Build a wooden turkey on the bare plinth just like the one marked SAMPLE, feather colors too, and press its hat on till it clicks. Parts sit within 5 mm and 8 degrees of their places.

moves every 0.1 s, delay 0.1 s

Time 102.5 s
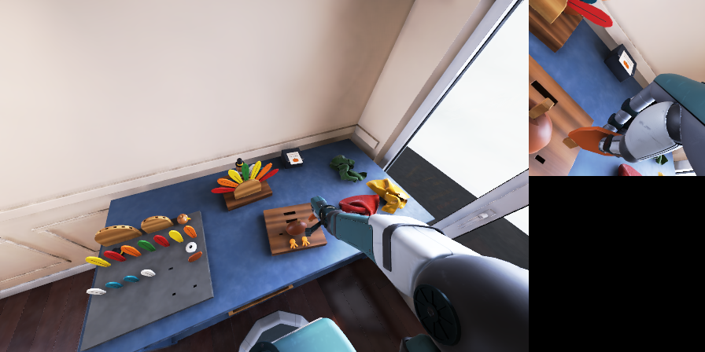C550 R555672341519597513487490599002t516539625i521555626m504556625e548551257 E570550

R504534499
R502519499
hold
hold
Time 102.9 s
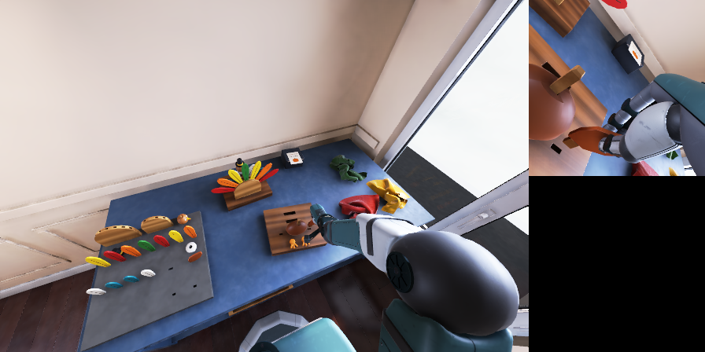C550 R557681341519597513487489599002t516539625i521555626m504556625e549556263 E570550

hold
R500500500
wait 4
R500509500499500500500
R500516499
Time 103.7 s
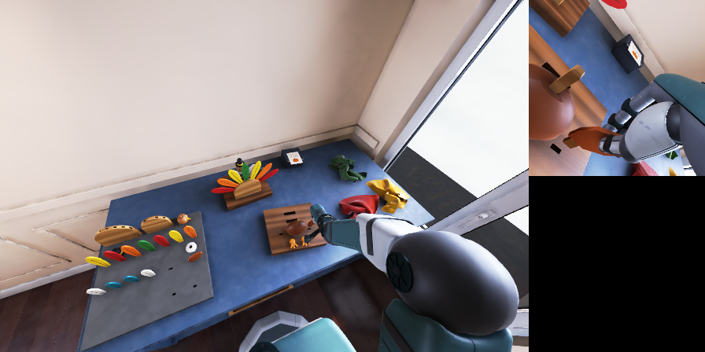C550 R557683341519597513487489599002t516539625i521555626m504556625e549557264 E570550

R500513499t501512496i499491496m500497499
hold
hold
hold
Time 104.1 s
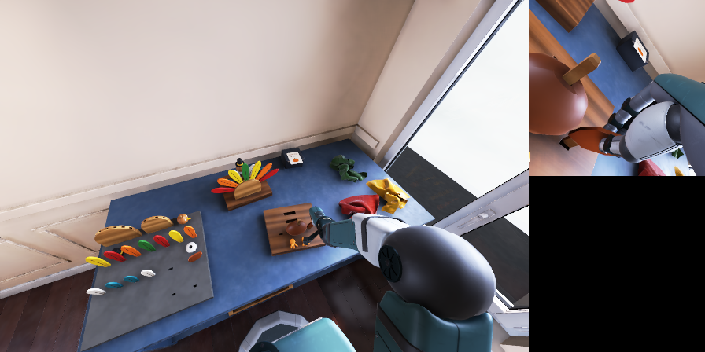C550 R557686341519597513487490599002t515539625i521555626m504557625e550559266 E570550

R501500500499500500500
R501501500
R501502500
R500503500
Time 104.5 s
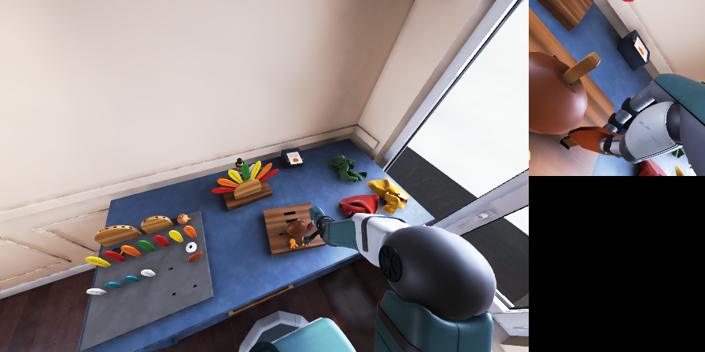C550 R557687341519597512487491599002t515539625i521555626m504557625e550559266 E570550

R500503500
R500503499
R500504499
R500505499
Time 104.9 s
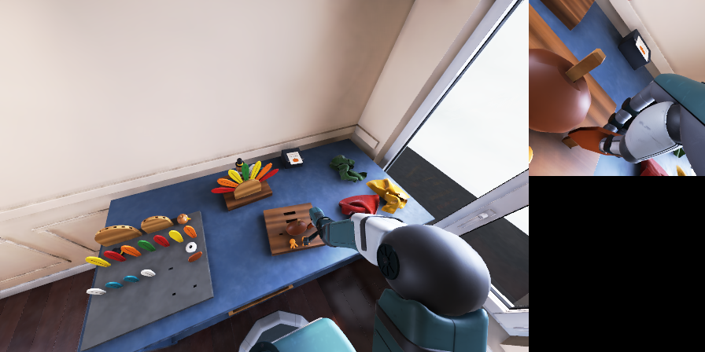C550 R557688341519597512487491599002t515539625i521555626m504557625e550560267 E570550

hold
hold
hold
R500503500499499500500
R500506501
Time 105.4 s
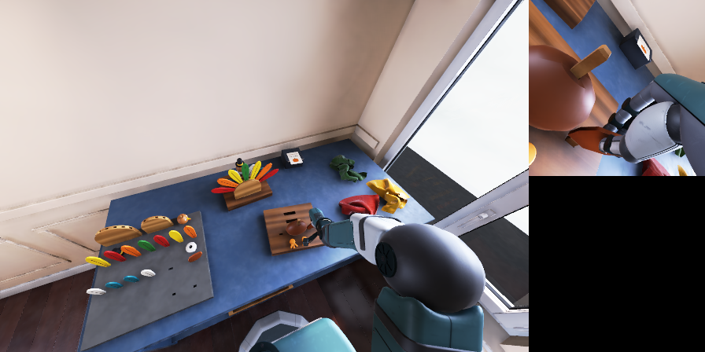C550 R557689341519597512487491599002t515539625i521555626m504557625e550561267 E570550

R500508501499499500500
R500507500
R500505499500500500500
hold
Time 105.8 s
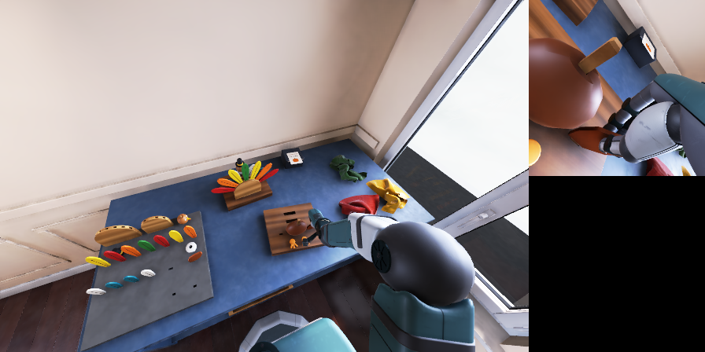C550 R557692341520598510486492599002t515539625i521555626m504557625e550563269 E570550

hold
hold
Rt501506498i500496498m500498499
Rt501500500i500500501m500499500
Rt500498500i500502500m500502500
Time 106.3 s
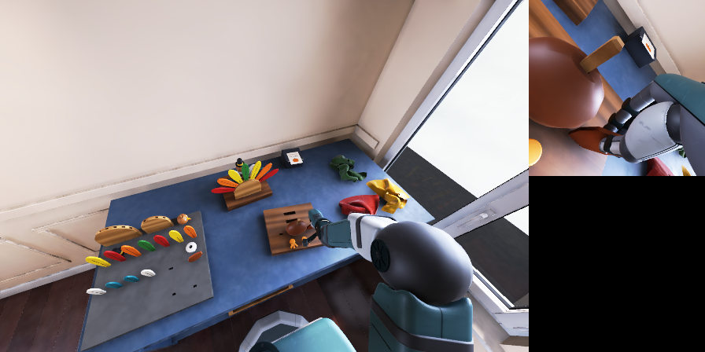C550 R557692341520598511486492599002t515539625i521555625m504557625e550563269 E570550

Rt500496500i500504500m500505500
Rt500489499i500510499m500512500
Ri500510499m500509500
Rt500493500i500506500m500504500
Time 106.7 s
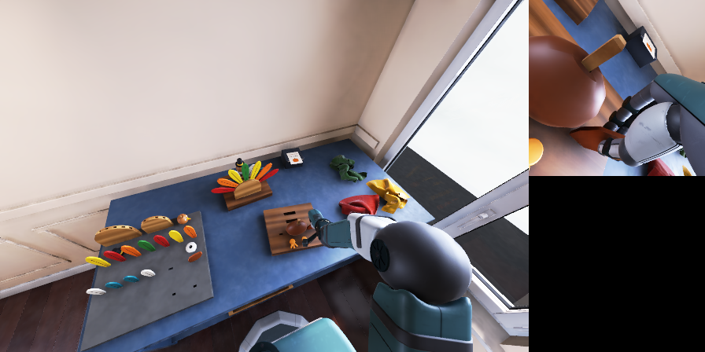C550 R557692341519598510486492599016t515532625i521562625m504564625e550563269 E570550

Rt500498500
R501494500
R501484500t500501500
R501478500499503503500
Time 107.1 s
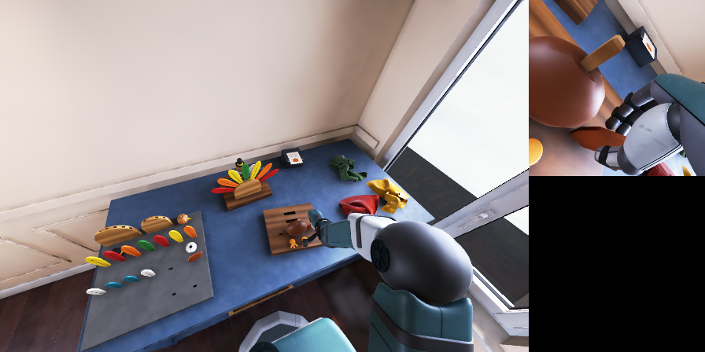C550 R557691341520598511486492599023t515528624i521565626m504566625e550561267 E570550

R502476500496510508500
R502478502493517515500
R501483503490524519500
R501488504489529521500
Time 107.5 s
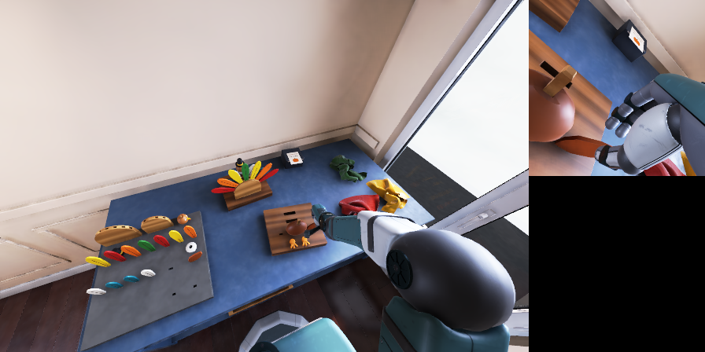C550 R557681341505600501506499600022t515528625i521565626m504566625e550556262 E570550

R501490504489531521500
R500492504488531519500
R500493504488532517500
R500494504488532516500
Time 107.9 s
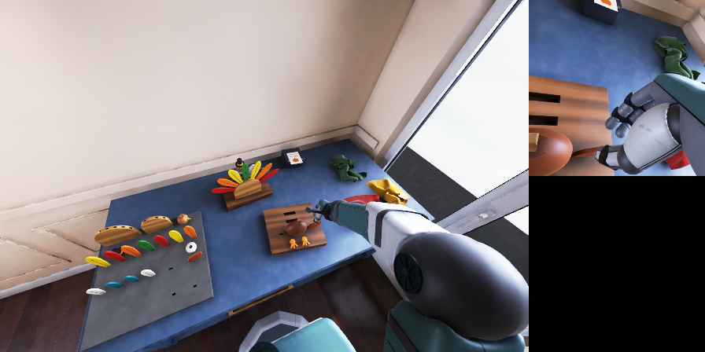C550 R555677342473596489546523585022t515528625i521565626m504566625e551556262 E570550

R499495503488533514500
R497496503488533512500
R497496503487533511500
R497495502487534509500
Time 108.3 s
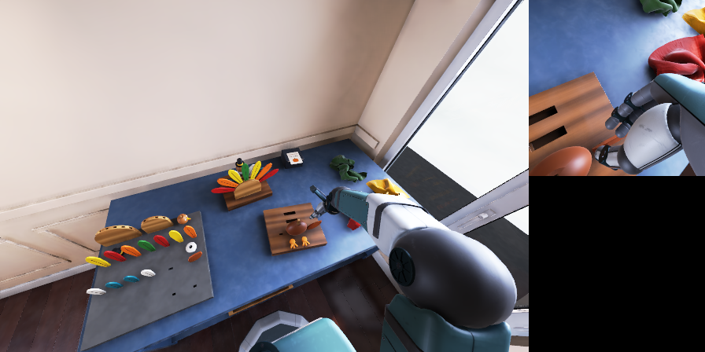C550 R554675344449586492573548548022t515528625i521565626m504566625e552559265 E570550

R496494502487534507500
R495494501486533505500
R495495502486533503500
R495494503486533501500
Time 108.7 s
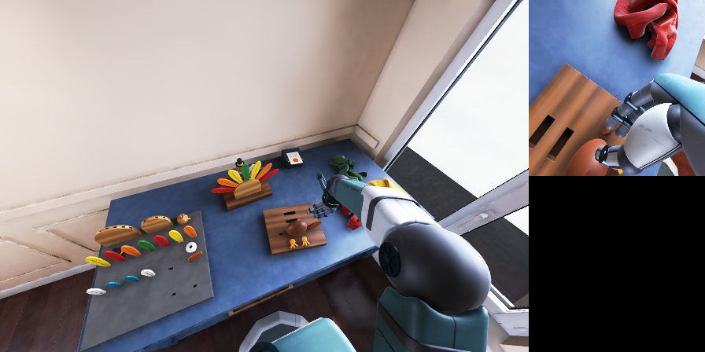C550 R552672345440580504580560497022t515528625i521565626m504566625e551562268 E570550

R494494503486532499500
R493493504485532497500
R492494504485532495500
R492493504485531493500
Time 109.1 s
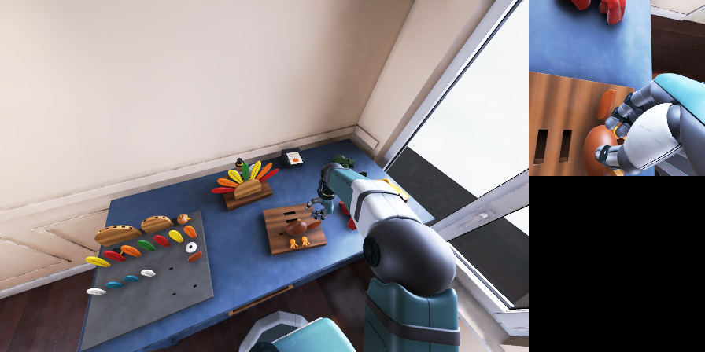C550 R549669347447584515568552448022t515528625i521565626m504566625e548569273 E570550

R492492504485530491500
R491491505485529489500
R490490506485529487500
R493491505489522489500
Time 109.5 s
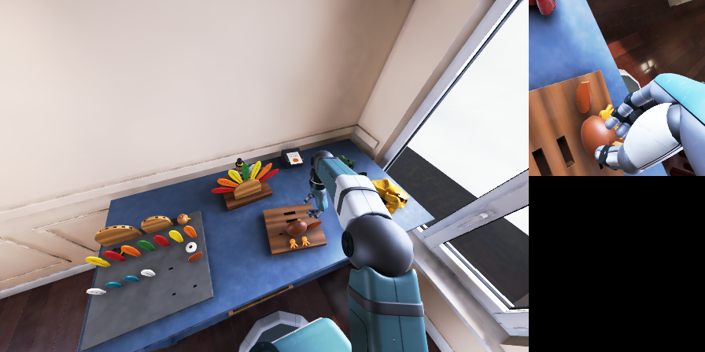C550 R546666349467593515541528413022t515528625i521565626m504566625e545582281 E570550

R497496502495510494500
hold
hold
hold
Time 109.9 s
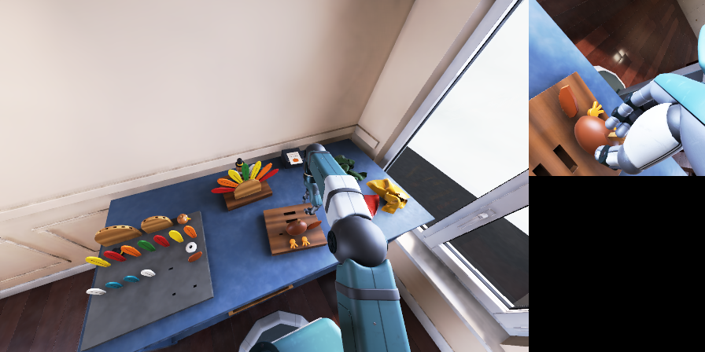C550 R545664349477597512530519406022t515528625i521565626m504566625e544586282 E570550

hold
hold
R500500500500500500500 B496500500
R500500500 B488500500
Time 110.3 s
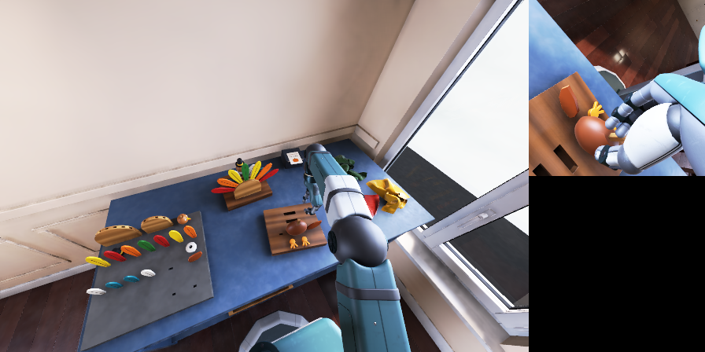C550 R545664349477597512530519406022t515528625i521565626m504566625e543586282 E570550

B479500501
B471500501
B464500501
B456500501
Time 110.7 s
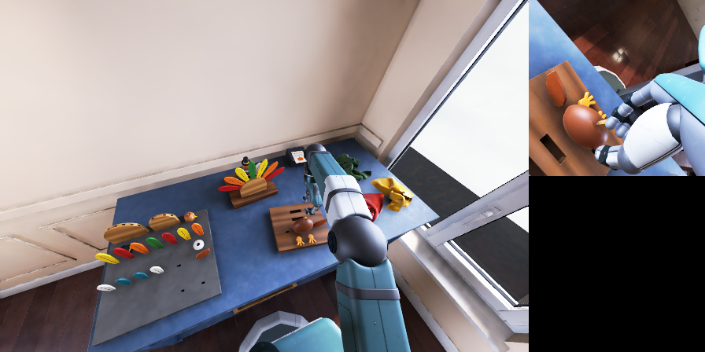C550 R545664349477597512530519406022t515528625i521565626m504566625e543586282 E570550

B449500501
B443500501
B439500502
B435500502
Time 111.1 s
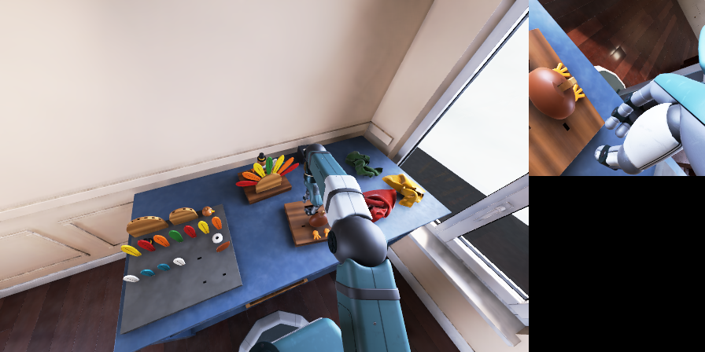C550 R545664349477597512530519406022t515528625i521565626m504566625e544586282 E570550

B432500502
B430500502
B429500502
B429500502
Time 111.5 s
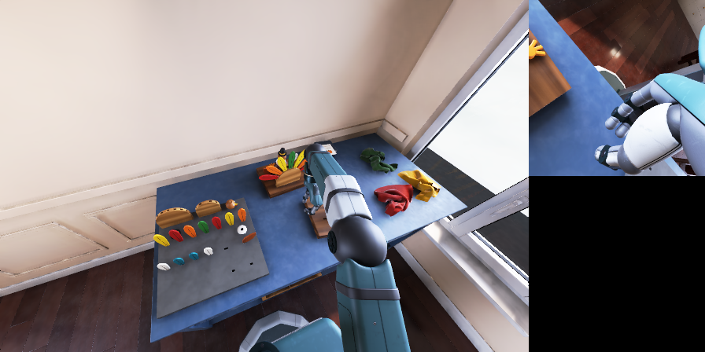C550 R545664349477597512530519406022t515528625i521565626m504566625e544586282 E570550

B430500501
B432500501
B435500501
B441500502
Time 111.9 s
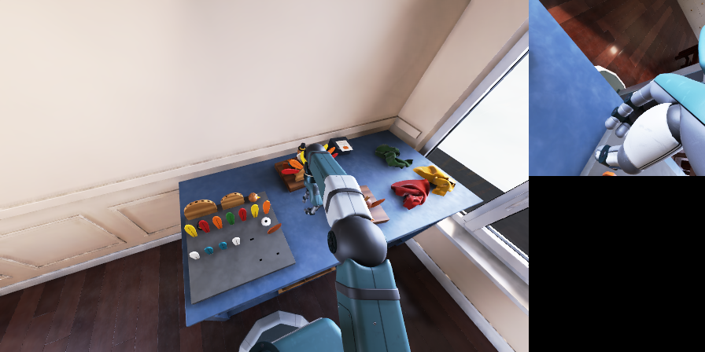C550 R545664350477597512530519406022t515528625i521565626m504566625e544586282 E570550

B446500502
B451500501
B458500501
B465500501
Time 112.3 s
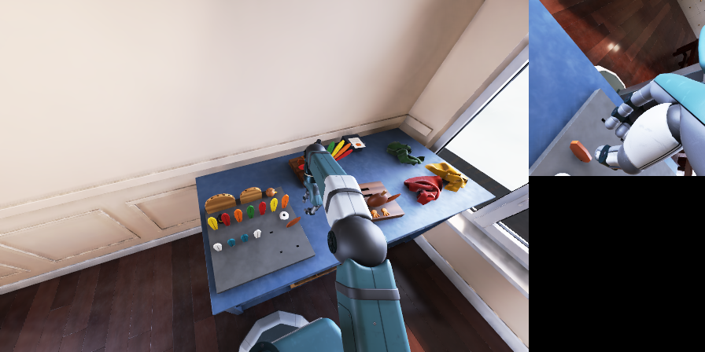C550 R545664350477597512530519406022t515528625i521565626m504566625e546586283 E570550

B473500501
B482500500
B491500500
hold
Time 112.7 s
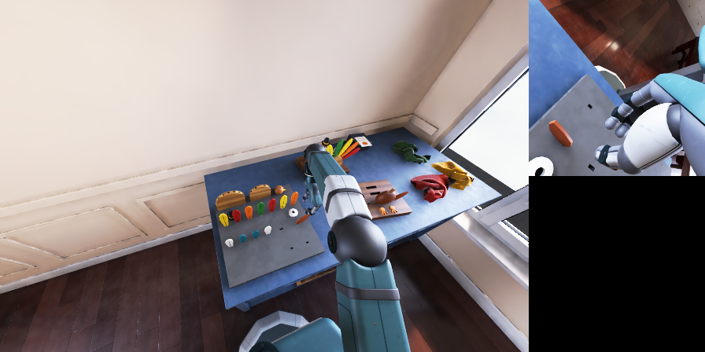C550 R545664350477597512530519406022t515528625i521565626m504566625e544586282 E570550

hold
hold
hold
R504520500500501500500
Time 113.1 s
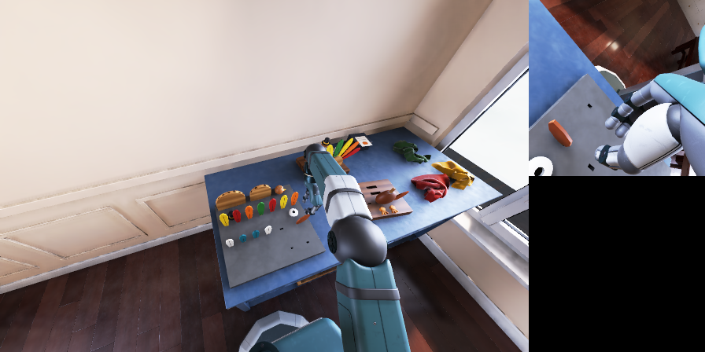C550 R545664349477597512530519406022t515528625i521565626m504566625e544586282 E570550

R509541501
R510551501500502500500
R507549499
R502544498
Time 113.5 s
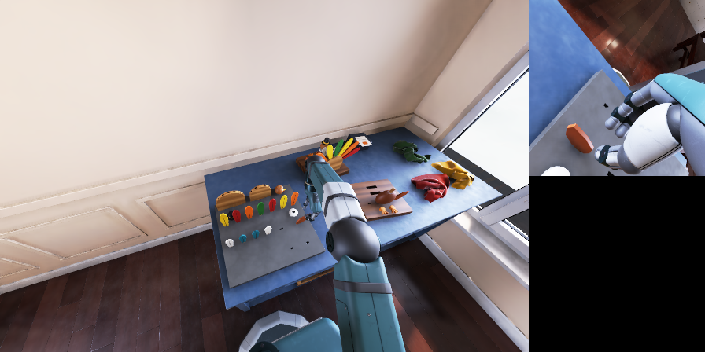C550 R548684349477597512528518406022t515528625i521565626m504566625e546596285 E570550

R500538498
R499523499
hold
hold
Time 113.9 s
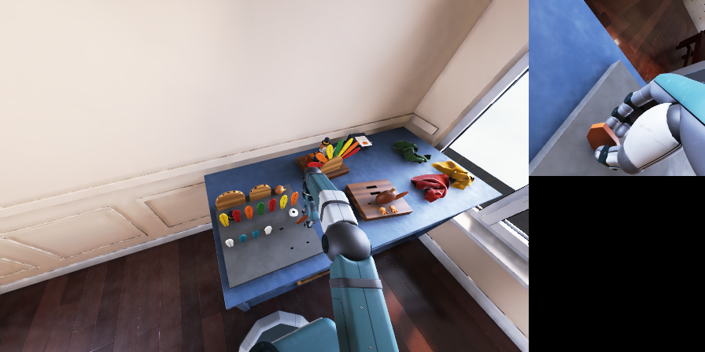C550 R548694349477597512528519406022t515528625i521565626m504566625e546602287 E570550

R500499500500499500500
R500500500
R500500500500500500500
Rt500505500i500494500m500495500
